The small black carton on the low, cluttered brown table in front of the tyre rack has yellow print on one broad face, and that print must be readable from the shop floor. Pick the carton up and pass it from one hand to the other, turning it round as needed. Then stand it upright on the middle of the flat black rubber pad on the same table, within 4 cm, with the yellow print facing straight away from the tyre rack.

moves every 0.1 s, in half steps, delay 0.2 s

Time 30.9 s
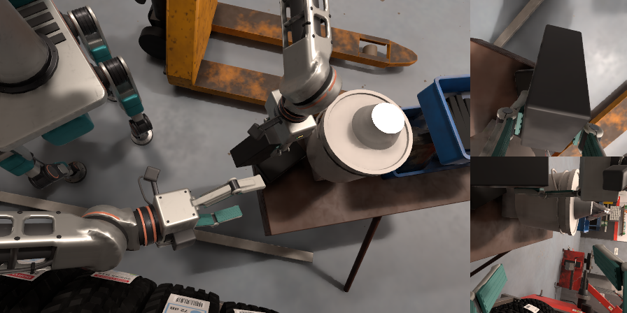C572 R516642272589534529525409532115e387573256 L537668312501600500468500595050e525580393

L523500509506534465500
L523500509506534465500
L524500508503534465500
L525502505502534466500
L526504507500534464500
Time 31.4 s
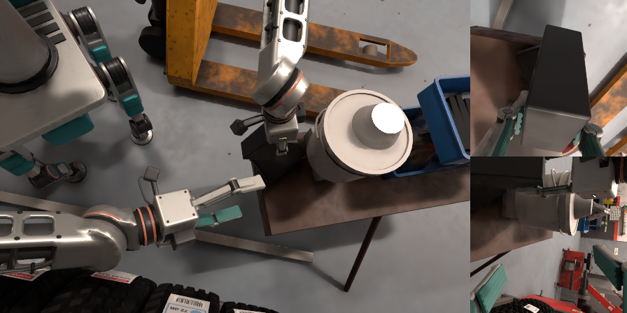C572 R516642272589534529525409532115e387573256 L541668314527596502492500600050e524581394

L525506505499532465500
L523510506498530468500
L521516503498524475500
L521522503498520482500
L516522502497512488500e497502507
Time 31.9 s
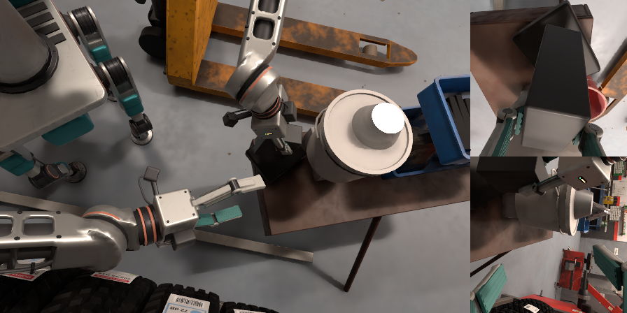C572 R516642272589534529525409532115e387573256 L546670315547588494513500599050e524582397

L508516502498508494500
hold
hold
hold
hold
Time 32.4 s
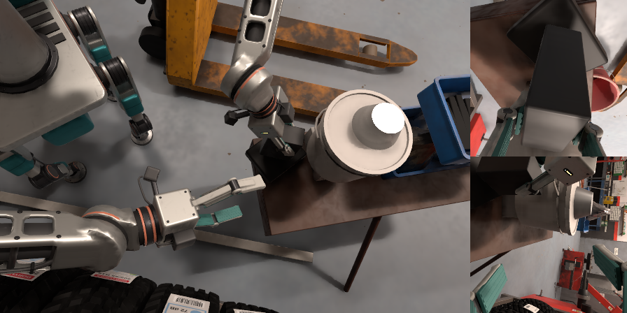C572 R516642272589534529525409532115e387573256 L549674315552584489520500598050e523583399

hold
hold
L500496500
L500494500
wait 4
L499510498
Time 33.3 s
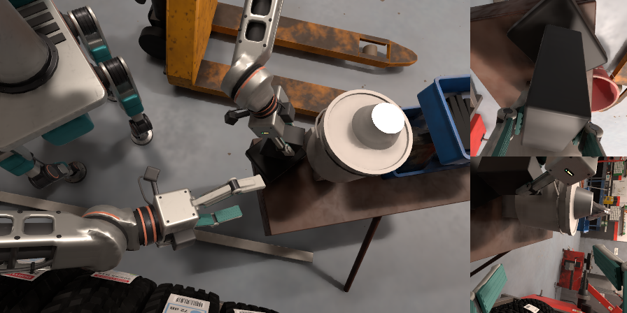C572 R516642272589534529525409532115e387573256 L549674315552585489520500598050e523583399

L499522498499498498500
L499532498
L500530500
L500522500
L500516500
hold
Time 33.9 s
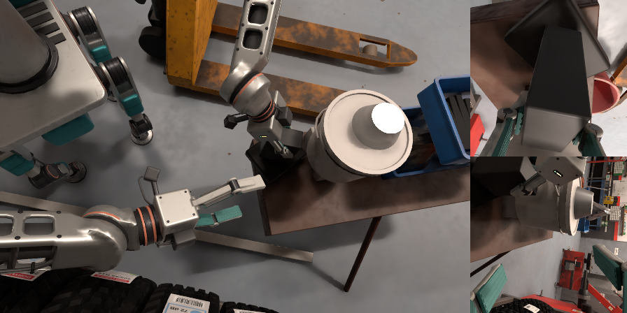C572 R516642272589534529525409532115e387573256 L549679315553584489519500598050e522586397

hold
hold
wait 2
L500500500500500500500
hold
hold
